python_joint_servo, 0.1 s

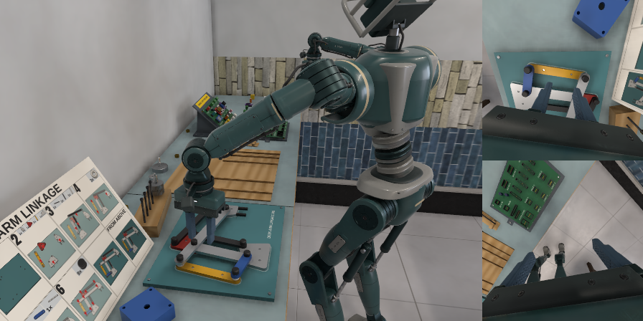R joints 89 43 -76 80 -93 103 -143, 537 -265 241, 0 0 -100, 0 -100 0, 110. L joints 56 127 -97 87 -68 58 -111, 63 703 118, -2 4 -100, 90 44 0, 40. Torso joints 429. Base. Camera -556 1097 652, 69 -59 -42, -65 -76 -1
right.servo_j([1.546, 0.745, -1.322, 1.396, -1.630, 1.796, -2.499])
right.gripper.move(0.110)
left.servo_j([0.980, 2.211, -1.692, 1.517, -1.179, 1.004, -1.935])
left.gripper.move(0.040)
torso.move(0.429)
base.move(0.000, 0.000, 0.000)

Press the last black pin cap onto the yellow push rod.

right.servo_j([1.546, 0.743, -1.322, 1.395, -1.630, 1.796, -2.499])
left.servo_j([0.981, 2.323, -1.681, 1.600, -1.144, 1.045, -1.979])
